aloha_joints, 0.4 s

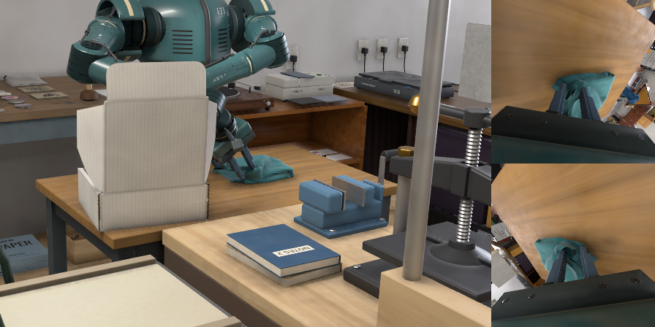R joints 80 39 -99 88 114 -55 -143, 480 -83 40, -9 56 -82, -3 -83 -56, 26. L joints 84 -23 -110 68 86 -105 87, 364 -80 37, 12 55 -83, 4 83 55, 26. Torso joints 419. Base. Camera 1969 -1110 561, -79 55 -27, 56 83 4
[1.473, -0.397, -1.920, 1.191, 1.493, -1.831, 1.524, 0.24, 1.396, 0.681, -1.721, 1.532, 1.990, -0.956, -2.500, 0.24, 0.419, 0.000, 0.000, 0.000]

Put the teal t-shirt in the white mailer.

[1.518, -0.342, -1.835, 1.274, 1.499, -1.796, 1.557, 0.29, 1.490, 0.675, -1.749, 1.568, 1.935, -1.042, -2.386, 0.27, 0.419, 0.000, 0.000, 0.000]
